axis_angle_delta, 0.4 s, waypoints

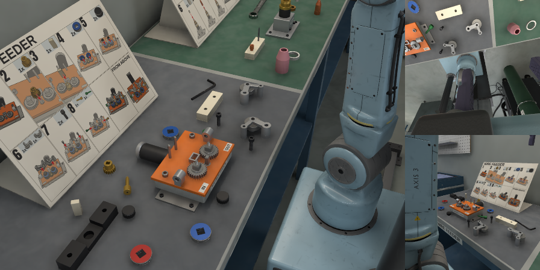R 379 -121 341, 0 0 -100, -1 -100 0, 72. Camera 63 773 698, 33 -68 -66, -91 -41 -3

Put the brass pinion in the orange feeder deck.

position: 5.0 10.6 -7.5; rotation: 0.00 0.01 -1.00 10.9; gripper: 2.6
